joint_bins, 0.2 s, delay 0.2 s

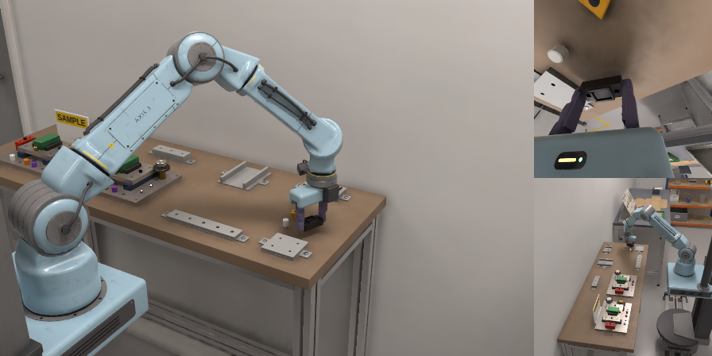R joints 18 50 -27 88 12 57 44, 541 -323 34, 0 0 -100, 92 -40 0, 53. Torso joints 529. Base. Camera -610 -850 743, 78 45 -43, 50 -87 0

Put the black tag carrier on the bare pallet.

115 118 128 145 129 119 131 155 128 128 128 128
